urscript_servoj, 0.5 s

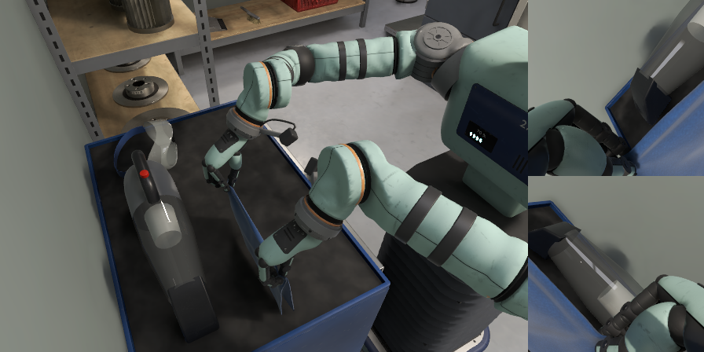R joints 76 48 -42 93 89 -109 84, 598 -166 134, -1 0 -100, 100 2 -1, 0, tips 12 31 105, 18 40 105, 3 41 105. L joints 97 38 -68 84 92 -100 99, 595 39 133, -1 1 -100, -100 -3 1, 0, tips 12 -33 105, 18 -44 106, 3 -43 106. Torso joints 264. Camera 724 286 632, -29 -64 -72, -90 44 -3
servoj([1.3236, 0.8394, -0.7283, 1.6169, 1.5460, -1.9080, 1.4628]) # right
rq_move(255) # right
set_thumb([0.012, 0.031, 0.105]) # right
set_index([0.018, 0.040, 0.105]) # right
set_middle([0.003, 0.041, 0.105]) # right
servoj([1.6876, 0.6575, -1.1868, 1.4637, 1.6110, -1.7462, 1.7295]) # left
rq_move(255) # left
set_thumb([0.012, -0.033, 0.105]) # left
set_index([0.018, -0.044, 0.106]) # left
set_middle([0.003, -0.043, 0.106]) # left
set_torso([0.264])

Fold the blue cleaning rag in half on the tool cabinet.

servoj([1.2918, 0.8562, -0.7276, 1.6758, 1.5095, -1.8909, 1.4848]) # right
set_thumb([0.014, 0.045, 0.100]) # right
set_index([0.017, 0.032, 0.102]) # right
set_middle([0.004, 0.038, 0.103]) # right
servoj([1.6740, 0.6732, -1.1985, 1.5273, 1.5736, -1.7418, 1.7788]) # left
set_thumb([0.014, -0.049, 0.100]) # left
set_index([0.017, -0.034, 0.102]) # left
set_middle([0.004, -0.039, 0.103]) # left
